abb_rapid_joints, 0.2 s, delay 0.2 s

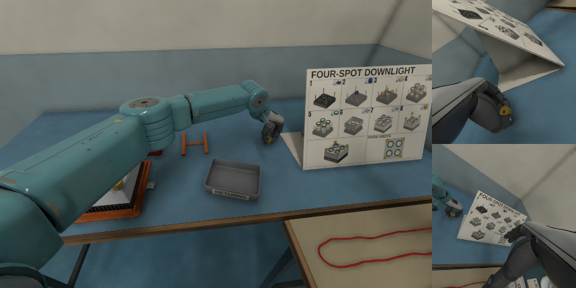R joints 134 41 -78 101 86 -98 59, 538 -181 332, 0 0 -100, 100 -1 0, 96, tips 15 -12 123, 21 106 124, 4 106 125. L joints 95 16 -83 51 76 -51 8, 733 96 21, 0 0 -100, -87 49 0, 16, tips 16 -33 123, 21 -63 125, 4 -65 125. Torso joints 179. Base. Camera 201 39 438, 67 35 -66, 46 -89 0
T_ROB_R: MoveAbsJ [133.8,41.0,-78.5,101.0,85.6,-97.8,59.5], vmax, fine, tool0;
T_ROB_R: g_MoveTo 96.0;
T_ROB_R: Set_thumb [15.0,-12.0,123.1];
T_ROB_R: Set_index [21.2,105.6,124.2];
T_ROB_R: Set_middle [4.1,106.2,125.3];
T_ROB_L: MoveAbsJ [95.4,15.9,-83.2,51.3,75.7,-50.9,7.7], vmax, fine, tool0;
T_ROB_L: g_MoveTo 16.3;
T_ROB_L: Set_thumb [15.7,-32.5,123.2];
T_ROB_L: Set_index [21.2,-62.7,124.5];
T_ROB_L: Set_middle [4.4,-64.9,125.0];
Set_torso [178.5];
Set_base [0.0,0.0,0.0];

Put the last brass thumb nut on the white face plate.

T_ROB_R: Set_thumb [15.0,-11.9,123.1];
T_ROB_L: MoveAbsJ [100.1,31.4,-82.5,74.3,80.3,-57.1,7.7], vmax, fine, tool0;
T_ROB_L: g_MoveTo 1.3;
T_ROB_L: Set_thumb [16.5,-43.7,119.8];
T_ROB_L: Set_index [20.3,-56.7,122.8];
T_ROB_L: Set_middle [4.7,-59.5,123.3];
Set_base [-0.1,0.1,0.0];
